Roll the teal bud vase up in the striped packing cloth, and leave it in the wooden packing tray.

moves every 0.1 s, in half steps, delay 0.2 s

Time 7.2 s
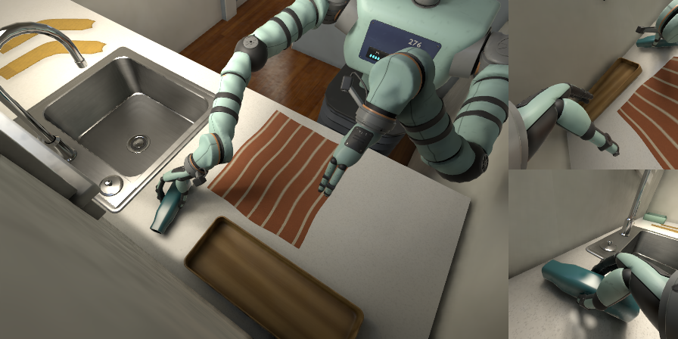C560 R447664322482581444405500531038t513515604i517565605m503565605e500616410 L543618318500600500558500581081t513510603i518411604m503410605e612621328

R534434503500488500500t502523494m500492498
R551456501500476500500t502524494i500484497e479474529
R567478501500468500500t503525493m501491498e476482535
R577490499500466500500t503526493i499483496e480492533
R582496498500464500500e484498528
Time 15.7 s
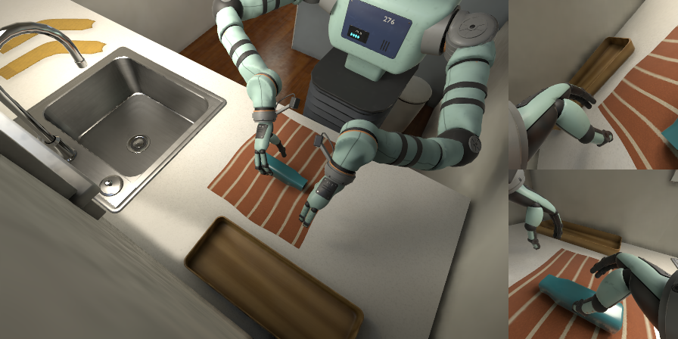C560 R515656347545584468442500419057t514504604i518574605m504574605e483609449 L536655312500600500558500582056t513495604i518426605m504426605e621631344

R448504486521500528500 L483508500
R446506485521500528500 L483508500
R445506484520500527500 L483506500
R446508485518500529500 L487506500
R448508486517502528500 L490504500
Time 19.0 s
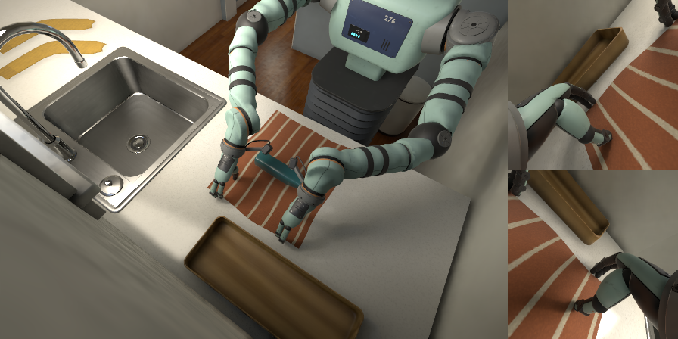C560 R483671336500600500442499418055t512506604i517573605m504574605e500613428 L524671307499600499558501582055t513494604i518426605m503426605e609633349

R500504503t500506500i500495500m500495500 L500504503t500495500i500506500m500505500
R504500505e496492502 L504500505i500506500
R502500507t500506500i500495500m500495500 L505500504i500506500m500505500
R502500507t500506500i500495500m500495500 L506500505t501496500i500505500m500505500
R504500508i500495500m500495500 L505500506t501495500i500505500m500505500
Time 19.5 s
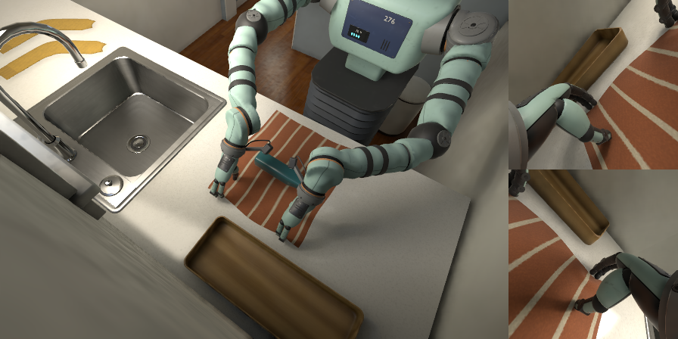C560 R484671336500600500442500418049t512508604i517570605m504570605e499611429 L524671308500600500558500582048t512491604i518432605m503430605e609634349

R504500508t500505500i500495500m500495500 L505500506i500505500m500505500
R504500508t500505500i500495500m500495500 L505500506t500496500m500505500
R504500508i500495500m500496500 L505500506t500496500i500504500m500505500
R504500508t500504500i500495500m500496500 L505500506t500496500i500504500m500505500
R505500506i500495500m500496500 L505500506t501496500i500504500m500505500
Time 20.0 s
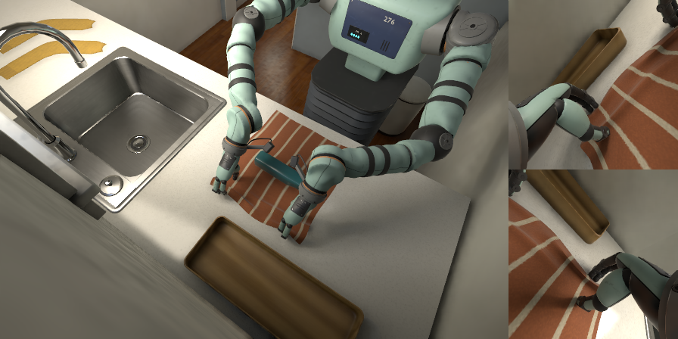C560 R484671337500600499442499418036t512514604i517563605m504563605e498610430 L525671309499600499558501581035t512486604i518439605m504437605e611635349

R505500506t500503500i500495500m500496500 L505500506t500496500i500504500m500505500
R504500508t500503501i500495500m500496501 L505500506t501497500i500504500m500505500
R504500508t500503501i500494500m500496501 L505500506t500496500i500504500m500505500
R504500508t500503501i500494500m500495500 L505500506i500504500m500505500
R504500508t500504500i500494500m500494500 L505500506t500497500i500504500m500505500
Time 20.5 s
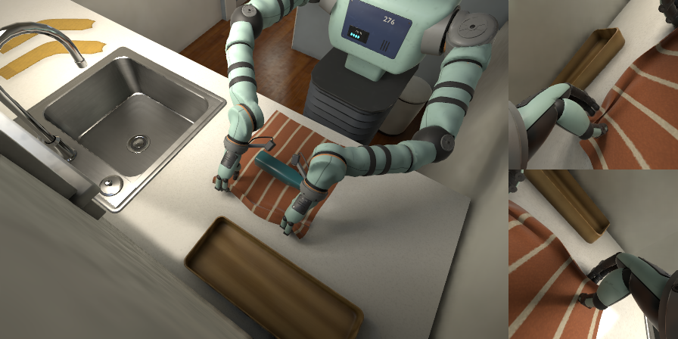C560 R485670339499600499442499418025t512519604i517557606m504557606e497609431 L526671310499600499558501582023t512480604i518445605m504445605e612636348

R504500508t500505500i500494500m500494500 L505500506t500497500i500504500m500505500
R504500508t500504500i500494500m500494500 L505500506t500497501i500504500m500505500
R504500508t500504500i500494499m500494499 L505498506i500504500m500505500
R505500506t500504500i500493499m500494499 L505500506t500497501i500504500m500505500
R504500508t500504500i500494499m500494499 L505500506t500496500i500504500m500505500
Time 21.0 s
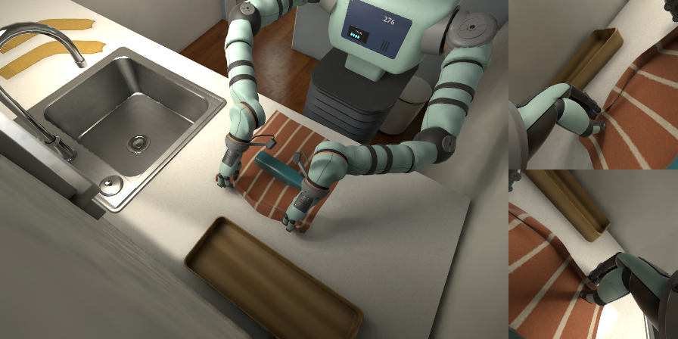C560 R486670340499600499442499418010t513526604i517548606m504549606e495609432 L527671312499600499558501582010t512474604i518450605m504452605e614636348

R504500508t500504500i500495500m500495500 L507500508t500496500i500505500m500506500
R505500506t500505500i500495499m500495500 L505500506t500495500i500505500m500506499
R504502505t500506500i500494499m500495500 Lt500495500i500505500m500506499
R502502504t500505499i500497499m500498499 Lt500494500i500505499
Rt501510497i499494498m500496498 L503502502t500497499i500503499m500502499
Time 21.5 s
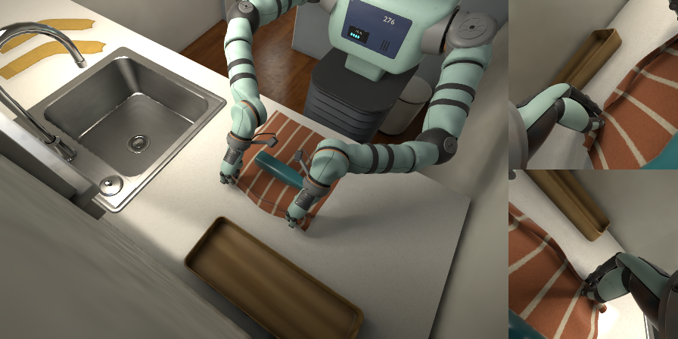C560 R487670341499600499442499418002t512528605i518543606m504543606e495608433 L528670313499600499558501581000t513470605i518456606m503458606e615637348

Rt501511497i499494498m500495498 Lt501491497i500505498m500505498
Rm500495498 Lt501490497i499505498
Rt502512497i500493498 Lt501488497i499505498m501506498
R502498504t502516495i499491496m501493497 L502498501t501484495i499508497m501506497
R502494504t502519493i499489495m501493496 L502492504t501481493i499509496m501507496
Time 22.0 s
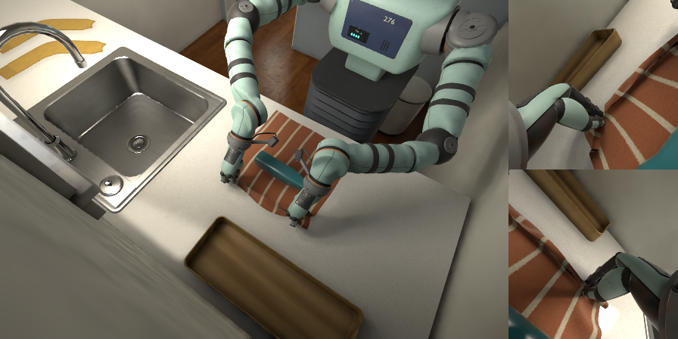C560 R487670341499600499442499418001t512528605i517541605m503542607e495608433 L528670313499600499558501581000t513471605i518459605m503460606e615637348

R502486504 L502484504
R504478508t502518494 L505476506
R508468513i496491496m500492496 L510470510
R511462516 L512464514
R511466516 L511466516
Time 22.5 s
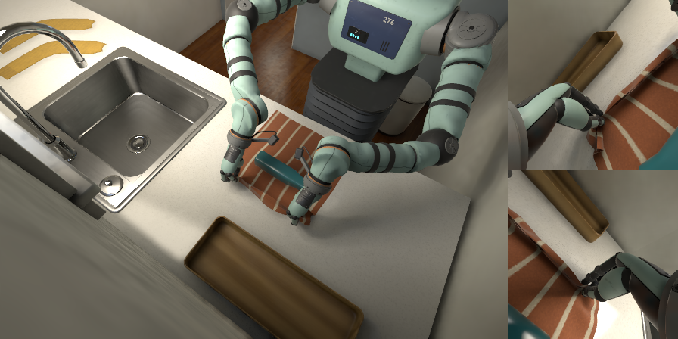C560 R488667342500600499442499418000t512529605i522539604m504542606e493605435 L529667314499600499558501582000t513469605i518458605m502461606e615636347

R509474514 L510472513
R506484509 L507484510
Rt503518494
hold
L502496501
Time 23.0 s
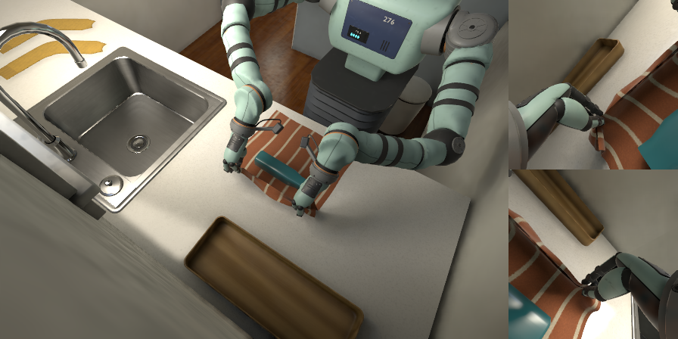C560 R490661345499600499442499418000t511529605i521540605m504542606e491602437 L531661317499600499558501582000t513469605i518458605m502461606e617635346

R502496504 L502496501
hold
hold
hold
R511490516 L511488516e506494495
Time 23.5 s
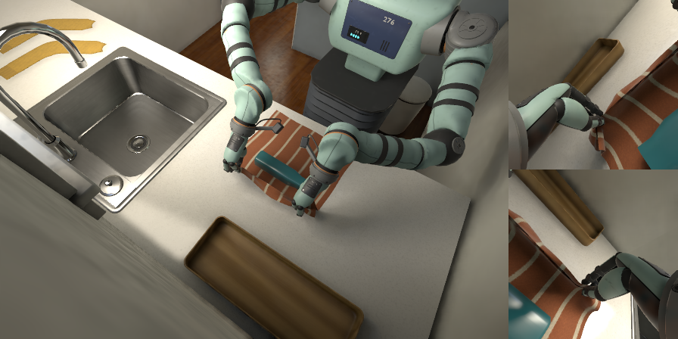C560 R490661345499600499442499418000t511529605i521540605m504542606e491602437 L531661316500600499558501582000t513469605i518458605m502461606e617635346

R522482531 L521480528
R530476543 L530476540
R537476550e486470525 L536476549499500502500
R538484553495500504500 L537484550495500504500
R538496553490500507500 L536496549490500507500
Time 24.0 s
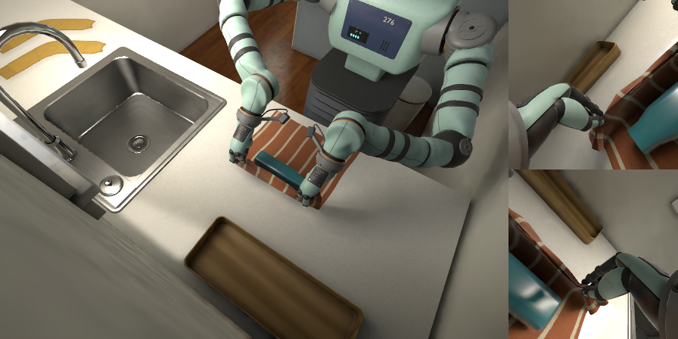C560 R495657353499600499442498418000t511530605i521540605m504542607e488596443 L536657324499600498558502581000t513469605i518458605m502461606e622635345

R534508548488500509500 L534508545488500509500
R529516542488500509500 L530516540490500507500
R523520530490500507500 L521520528490500507500
R516520519494500505500 L514520518491500506500
R507514510496500502500 L507512510
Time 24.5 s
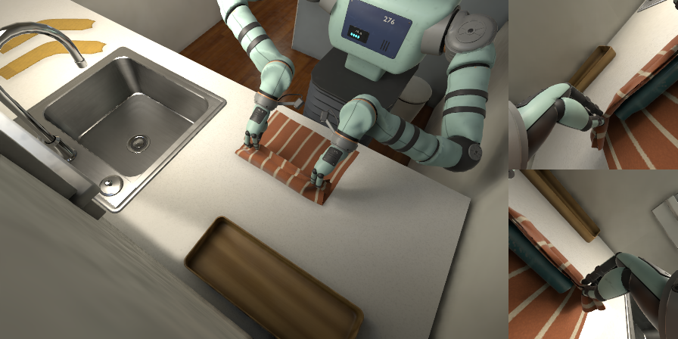C560 R503659364491599488443485419000t511530605i521540605m504542606e484596450 L544659335491599488557515581000t513469605i518458605m502461606e631642345

hold
R500500503 L502498501
hold
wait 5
R502502504503500500500 L503500502502500497500
R504504505507500498500t502513496i496496498m500497498 L505504504506500495500t501488496i500506498m502501499
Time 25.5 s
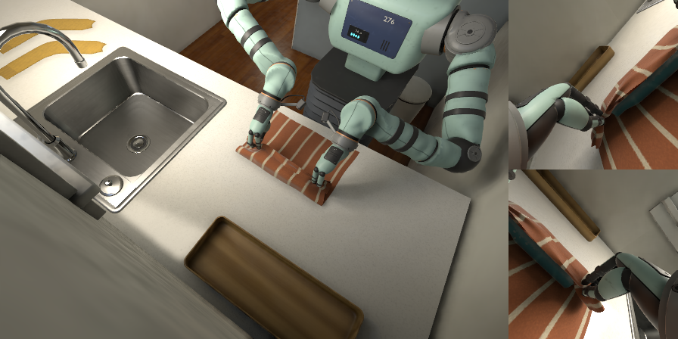C560 R504661365491599486443483420000t511529605i521539605m504542606e483597450 L544661336490598486557517580000t513469605i518458605m502461606e633643346

R505512506512500491500t501498499i498509502m499512500 L507510508510500493500t500503499i500490501m500487501
R507522510516500489500t501483499i498525501m499525499 L509518512516500489500t500518500i500477501m500471502
R509528514518500489500t501479499i499528500m500522499 L512526514518500486500t499523499i500474499m501473499
R512528517517500488500i499521499m500515499 L514528518518500486500t500520500i500479498m501482498
R516520519513500490500i499511499m500509500 L514520521513500492500t500510499i500489498m501492498
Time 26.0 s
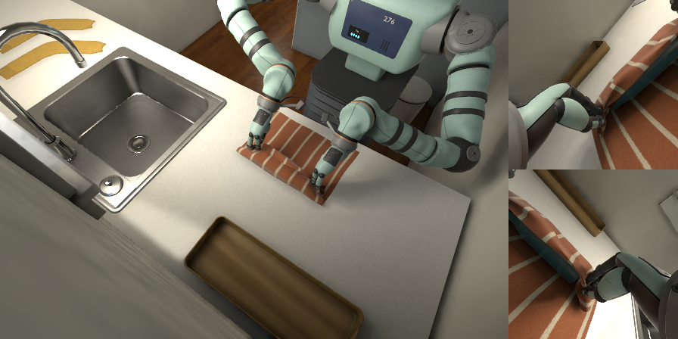C560 R505665367497600496442495419020t512523605i519553606m503557606e484598449 L546665338497600496558505581020t513477605i518446608m502443608e632644346

R516510522508500493500m500505500 L516510522508500496500
R516502525 L519502524t500501500
R518496526 L520498527
R521490526e499486504 L518490526i500501500
R519482524 L516482525
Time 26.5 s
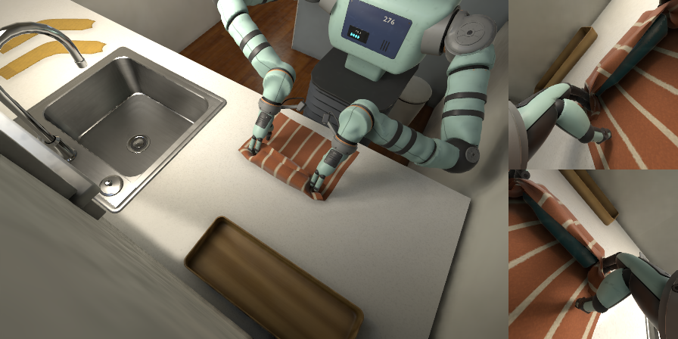C560 R509670373503600504442505419048t512509604i518570605m503570605e483598450 L550669344502600504558495581049t513491604i518430605m503430605e634645347

R518476526496500505500 L518474526496500502500
R521472528492500507500 L522472531491500506500
R527480538494500505500 L528480539
R532488544 L532490544496500502500
R534496548 L535496546
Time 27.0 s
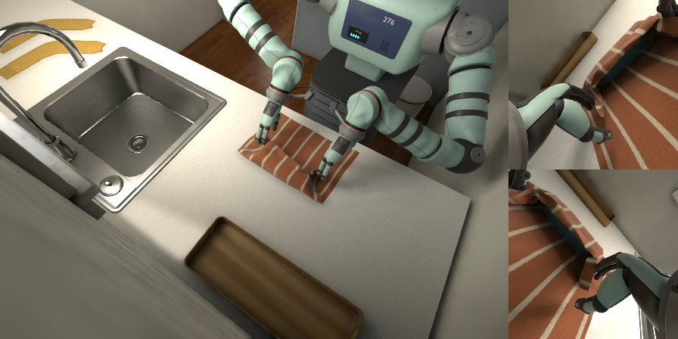C560 R514665380500600500442500419048t512509604i518570605m503570605e483593453 L555665351500600500558500581048t513491604i518431605m503430605e636644345

R536500549500500500500 L536500549
R534504545 L532504544
R528510539 L528508539
R516518525 L519518524
R507524510 L507524510
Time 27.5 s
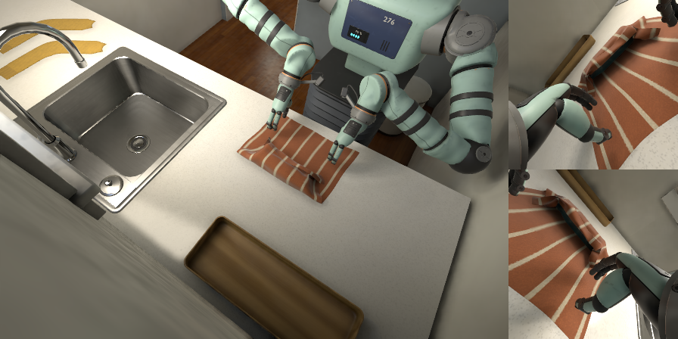C560 R523665392499600499442498419048t512509604i518570605m503570605e482593454 L564665363499600498558502582048t513491604i518431605m503430605e639643345

R503524502 L502524504
R502518501 L500518503
R500508503 L502508501
hold
Rt501500501 L500504500500500500500
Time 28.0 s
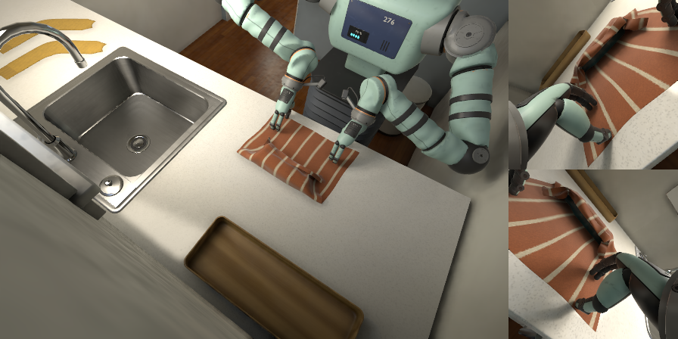C560 R525670394499600499442499419048t512509604i518570605m503570605e482597453 L566670366499600499558501582048t512491604i518431605m503430605e641647347

hold
R500502500
R500486500
R501468496t501499500
R504456478496500502500
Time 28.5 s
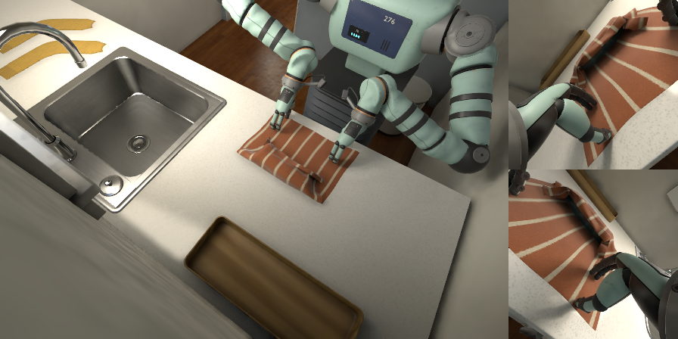C560 R525670395499600500442499418048t513510605i518570605m504570605e482596453 L566671365500600499558501582048t513491604i518431605m503431605e641647347

R508456459494500505500
R512460437491500508500e524478461 Lt500499500
R516464422488500509500t499500500e533486450
R516472419487500508500e532496451 Lt500498501
R512478424487500508500
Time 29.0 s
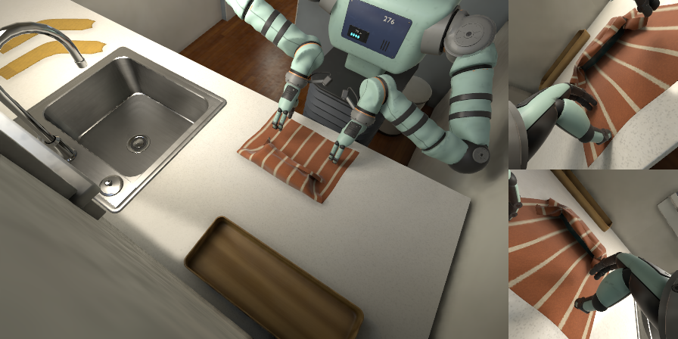C560 R526660383495600494442493419048t513509605i518570605m504570605e488590445 L566671365500600499558501582048t512492604i518431605m503431605e641646347

R506486432491500506500 Lm500499500
R500494440
R497502448496500502500 Lt500498500
R495510456 Lt500499500i500501500
R498520473 Lt500495500i500505500m500503500
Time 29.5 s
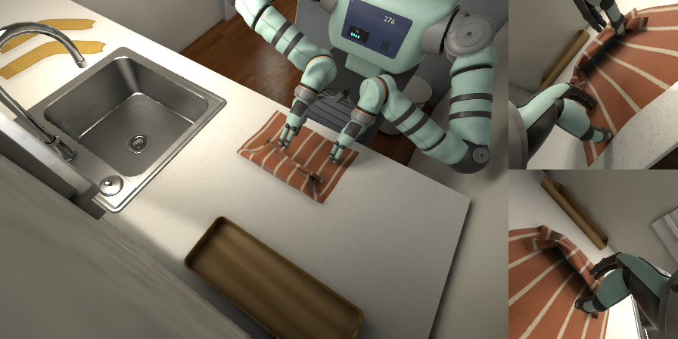C560 R528657364490599488442484420048t512509605i518570605m504570605e494592436 L566670365500600500558500582048t513491605i518431605m503430605e641646347

R500526490 Lt501489499i500508500m500505500
R502524501 Li500508499
R502520507 L500504503t500491499i500505499m500504499
R502522507 Li500503500m500504500
R502528504
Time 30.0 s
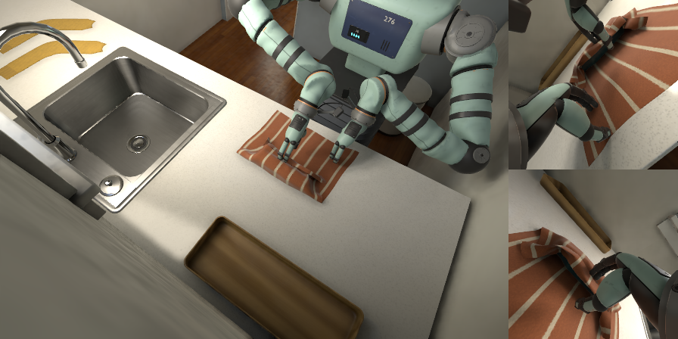C560 R528662359490598486443482420048t512509605i518569605m504569605e496597433 L566670365500600500558500582036t513485604i518439605m503434605e641647347

R499532502 Lt500499500
R497532500 Lm500502500
R497520500
R501510506 Lm500501500
R506500519504500498500 Lt500499500
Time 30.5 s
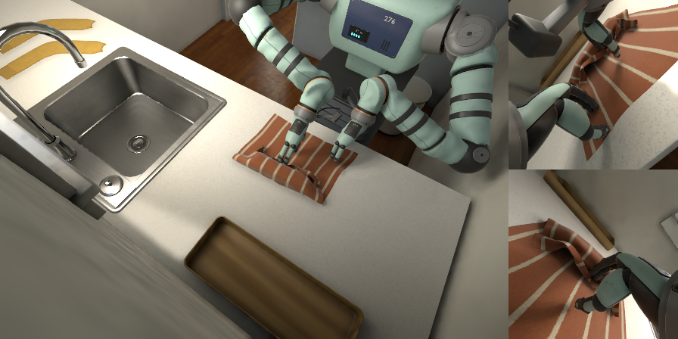C560 R528669360490598486443483420048t512509605i518570605m504569605e496601432 L566671365500600499558501581032t512484604i518441605m504438605e641647347

R506494535506500495500t500499500
R504490545508500493500 Li500499500
R499488554506500495500e480476527
R491484568508500496500
R487482580509500494500
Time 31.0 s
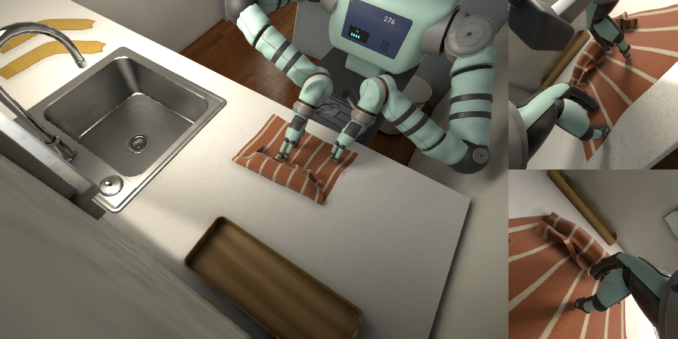C560 R529668368493599490442488419048t512509604i518570605m504570605e492598437 L566671365499600499558501581031t512484604i518441605m504439605e641647347

R486484585509500494500 Lt500500501
R486486582509500494500
R488492569508500496500
R492502554507500498500
R496516532504500498500
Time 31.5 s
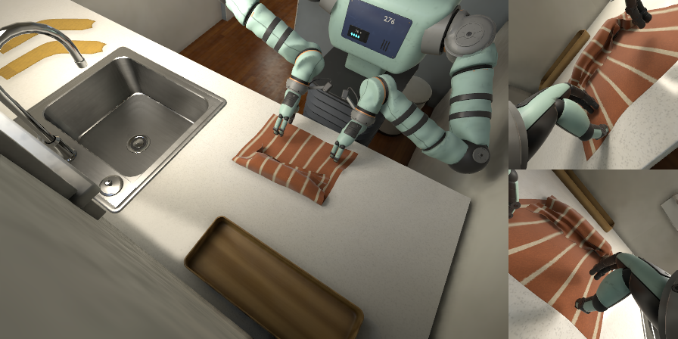C560 R526665389498600497442496419048t512509604i518570605m504570605e484592451 L566670366500600499558501581031t512483604i518440605m504439605e641647347

R499526512
R500526503
R500520500
R502510501
R502504501
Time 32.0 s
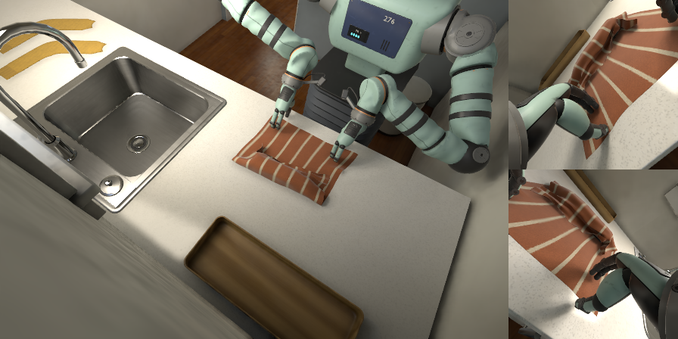C560 R525670395499600499442499418048t512509604i518570605m504570605e482597453 L566670365500600500558501582031t512483604i518440605m504439605e641646347

hold
Rt501500500 Lm500501500
L502502501
R500496500 L502494501
R500486500 L500486500i500501500e497500500
R498480496 L498482499t500502500i500496500m500497500
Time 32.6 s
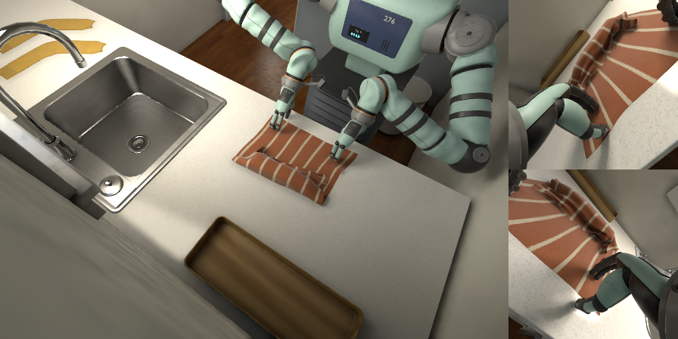C560 R525670394499600499442499418048t512509604i518570605m503570605e482596453 L566670366500600499558501582030t512483604i518440605m504440605e641646347

R496482492 L498482499t500507500i500491501m500491501
R493490490 L496488495t500507500
R490496487 L495496494i500494500m500494500
R493506490 L496504495
R496512495 L497510498
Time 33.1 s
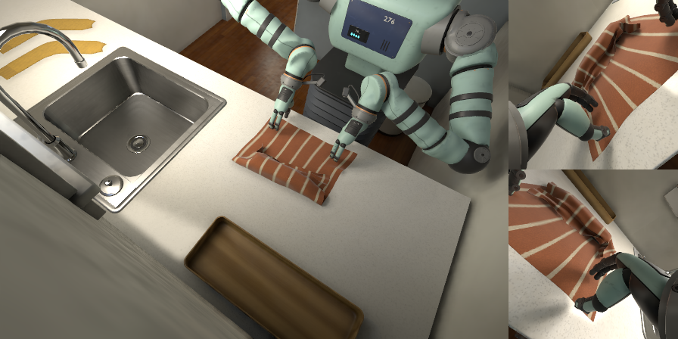C560 R523668392499600499442499418048t513509604i518570605m503570605e482595453 L565668364499600499558501581044t512489605i518432606m503432606e640645346

R500512500 L500512500
R502512501 L500512503
hold
hold
L502502501t501501500
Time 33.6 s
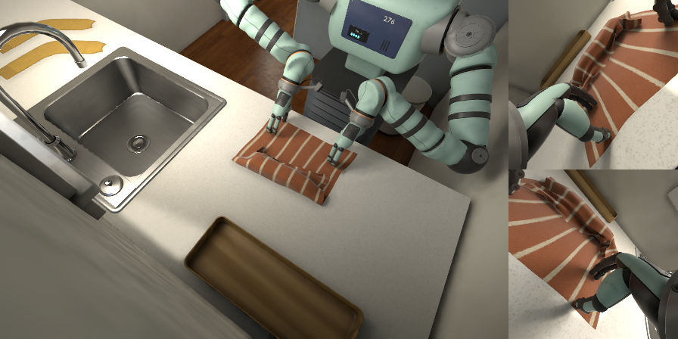C560 R522670391499600499442499418048t512509604i518570605m503570605e482597453 L564670363499600499558501582047t512490605i518431605m503431605e641647347

hold
Rt500503500i500497500m500497500 Lt501496500i500503500m500503500
R498502499t500505500i500495500m500495500 L500500500t500495500i500505500m500505500
R497502498i500495500 L498500499i500505500
R497502498t501505500i500495500m500495500 L497500498t500495500i500505500m500505500
R497502498t501505500i500495500m500495500 L495500496i500505500m500505500
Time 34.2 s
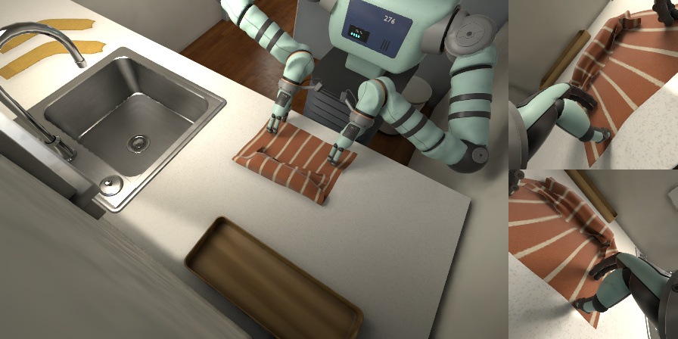C560 R522670390499600499442499418043t512510604i518566605m504567605e482597453 L564670363500600499558501581042t512489604i518434605m504434605e641647347

R495502496i500495500m500495500 L496500495t501496500i500505500m500505500
R495502496t500504500i500495500m500495500 L498500496t501496500i500505500m500505500
R497502498t500504500i500495500m500495500 L497500498t501495500i500505500m500505500
R498502496t500504500i500495500m500495500 L497500498i500505500m500505500
R498502496t500504500i500495500m500495500 L498500496t500495500i500505500m500505500
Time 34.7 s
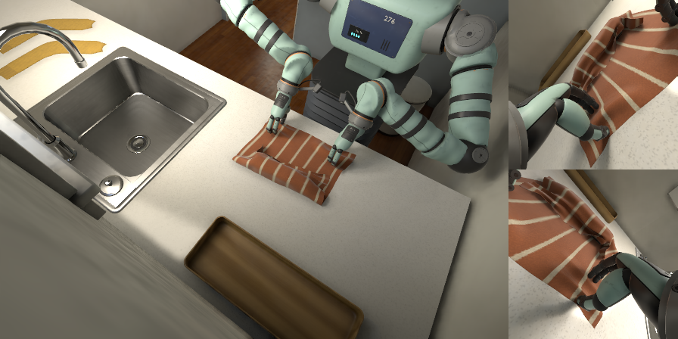C560 R521670389499600499442499418033t512514604i518559605m504560605e482597453 L563670362500600499558501581031t512485604i518441605m504441605e640647347

R497502498t501505500i500495500m500495500 L498500496t500495500i500505500m500505500
R497502498i500495500m500495500 L497500498t500495500i500505500m500505500
R497502498t500504500i500495500m500495500 L497500498t500495500i500505500m500505500
R497502498t500504500i500495500m500495500 L498500496t500495500i500505500m500505500
R497502498t500504500i500495500m500495500 L498500496t500494500i500506500m500505500
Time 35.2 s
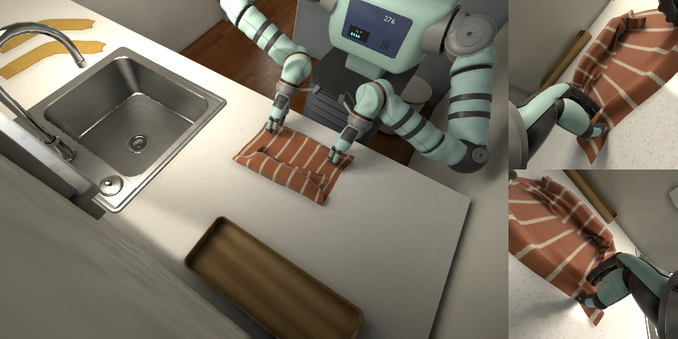C560 R520670388499600499442499418021t513519604i518552605m504553605e482597453 L562670361500600499558501581019t512480605i518449605m504449605e640647347

R497502498t500505500i500494500m500495500 L497500498t500494500i500506500m500505500
R497502498t500505500i500494500m500495500 L497500498t500494500i500506500m500505500
R497502498t500505500i500494500m500495500 L497500498t501494500i500506499m500505500
R497502498t500505500i500494499m500494500 L498500496t501494500i500506498m500505500
R497502498t500506500i500494498m500494500e505498494 L498500496t500494500m500506500
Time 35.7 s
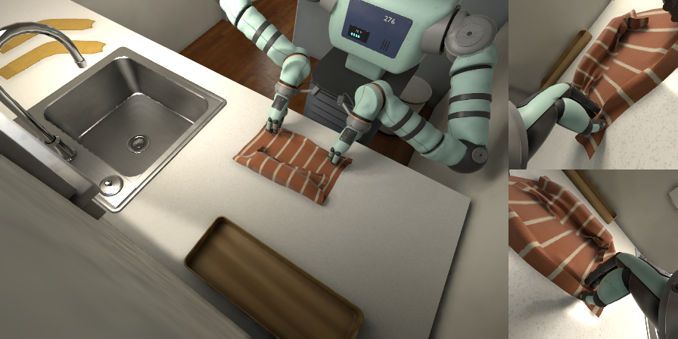C560 R519670387499600499442499418009t512523604i518545606m504546606e482597453 L561670359499600499558501582004t512473605i518456606m504456606e640647347

R497502498t500506500m500494500 L497500498
Rt500507500 Lt501493498i499504499m500502499
Lt501490497i499506498m500503498
Rt501508498m500497498
Rt501510497i499497499
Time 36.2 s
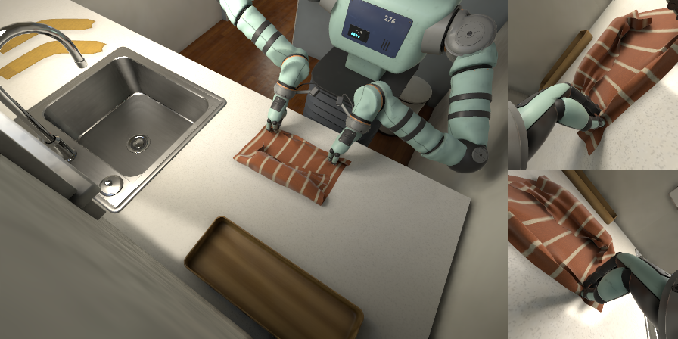C560 R519670386499600499442499418000t512527605i518540605m503539606e482596452 L561670359499600499558501582000t512471605i518458605m503460606e640647347

hold
Rt501510497i499496498 Lt501489497i498506498m501504498
R500500500t501514495i500493497m501495497 L500496500t502485495i498509496m501505497
R500494500t502517494i499492496m501494497 L500492500t502482494i498511496m501506497
R498486499 L500484497
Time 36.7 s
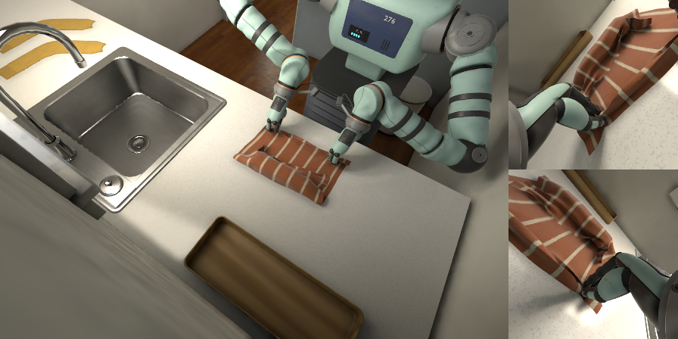C560 R519670386499600499442499418000t512528605i517540605m503539606e482596452 L561670359499600499558501582000t512470605i518459605m503460606e640647347

R498478499 L500476497
R497470498 L497470498
R493464492 L495466494
R493468490 L493466490
R491472488 L491472488
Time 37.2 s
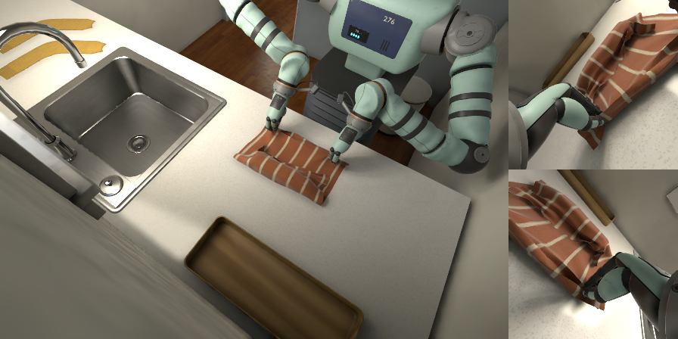C560 R518665385499600499442499418000t511529605i515539604m503539606e482593454 L560665357499600499558501582000t512469605i519460605m504460606e638642345

R493482492 L495482494
hold
L502496501
hold
R502496501
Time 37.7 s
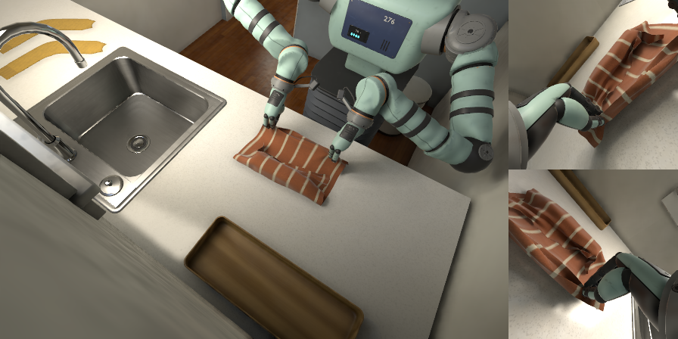C560 R516661382499600499442499418000t511529605i515539604m503539606e483591454 L558661355499600499558501581000t512469605i519460605m504460606e637640344

R494490491500498500500 L494490491500498500500
R484480475500494500500 L484478478500494500500
R473472460500490500500 L476468465500488500500e474484495
R465464446501488498500 L468462453500486500500e468480496
R458466436501488498500 L462464441500488500500e467482498
R454470428500490500500 L460472433500492500500e468488503
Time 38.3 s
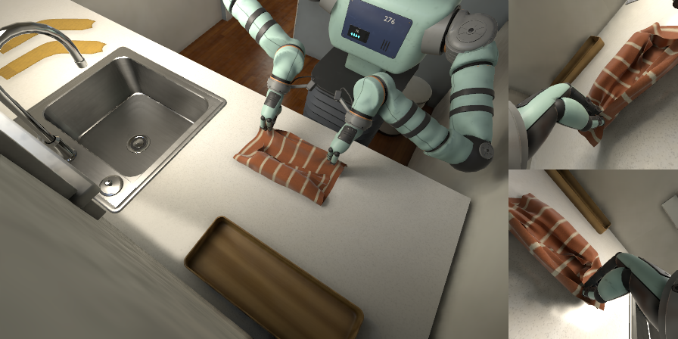C560 R512657375500600500447500415000t511529605i515539604m503539606e483590454 L554656349500600499553501585000t512469605i519460605m504460606e632636343

R456482425499494502500 L460486430500496500500e471498506
R458494426 L463498432499498502500
R465512436496500502500 L470514443495500504500
R473524450492500504500 L476526455491500506500
R479536464491500506500 L483536470491500506500
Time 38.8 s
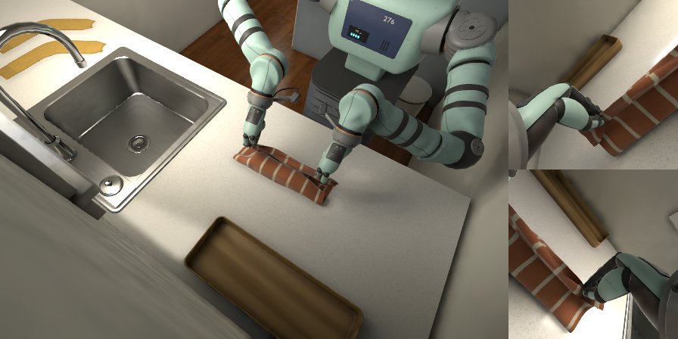C560 R500652355500600501452501412000t511529605i515539604m503539606e487594444 L543652330500600500548499588000t512469605i519460605m504460606e624634344

R485542476490500507500 L487542480491500506500
R492544487491500506500 L494542488491500506500
R496542495493500502500 L498538493492500504500
R497536498493500502500 L500534497495502504500
R498532499 L500530500496502502500
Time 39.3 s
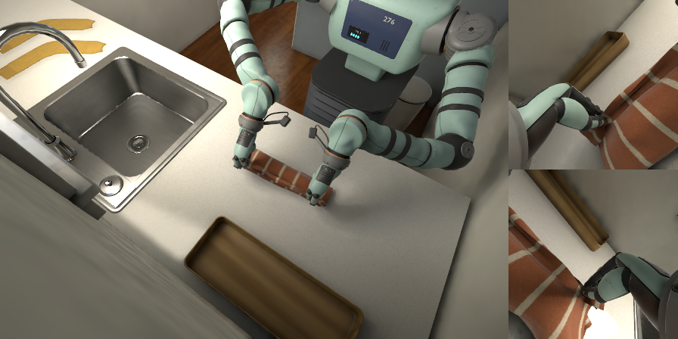C560 R495663346496600494452493412000t511529605i515539604m503539606e489603440 L539663322496600493548508588000t512470605i519460605m504460606e625640346

R502520501498500503500e505512494 L500518500
R500508503 L502506501499500502500
hold
hold
hold
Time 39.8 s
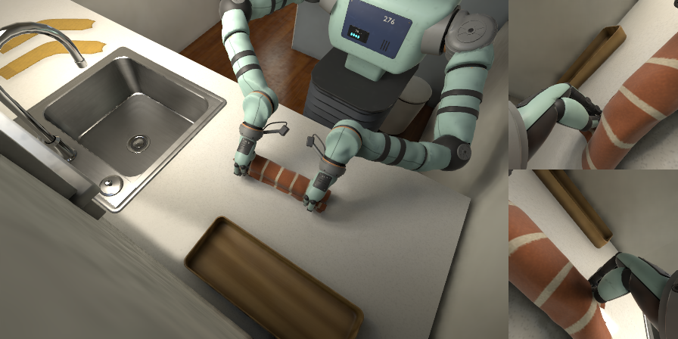C560 R495669346495599491452490413000t511529605i515539604m503539606e489606440 L539669322495599491548511587000t513469605i519460605m504460606e626642347

R499504502 L500502500
R498506499t502509497i502498499m500501499 L500504497t501492498i498501500m499498500
R496504495t501491501i502514503m499519502 L499504494t500514502i500480504m499476503
R494504491t501477500i502528502m500535501 L496504489t500534500i500460502m500463501
R490502483t500472500i501531500m500529500 L492500484t500539498i500462500m501463498
